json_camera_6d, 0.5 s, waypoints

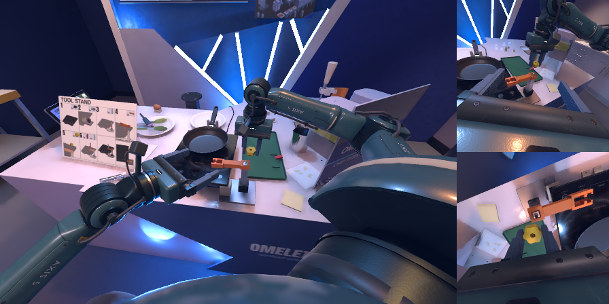R 79 -4 589, 0 76 65, -97 -15 18, 35. L -78 29 438, 68 -31 67, 72 45 -53, 110. Base. Head -34 40. Camera 573, 0 -77 -64
{"right": {"position": [0.079, -0.004, 0.589], "rotation": [-0.233, 0.630, -0.741, -0.972, -0.149, 0.180], "gripper": 0.035}, "left": {"position": [-0.078, 0.029, 0.438], "rotation": [0.136, -0.839, -0.527, 0.722, 0.448, -0.527], "gripper": 0.110}, "base": [0.000, 0.000, 0.000], "head": [-0.592, 0.697]}

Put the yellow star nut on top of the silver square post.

{"right": {"position": [0.062, 0.014, 0.578], "rotation": [-0.104, 0.636, -0.764, -0.995, -0.066, 0.081], "gripper": 0.000}, "left": {"position": [-0.078, 0.029, 0.438], "rotation": [0.136, -0.839, -0.526, 0.722, 0.448, -0.527], "gripper": 0.110}, "base": [0.000, 0.000, 0.000], "head": [-0.593, 0.697]}
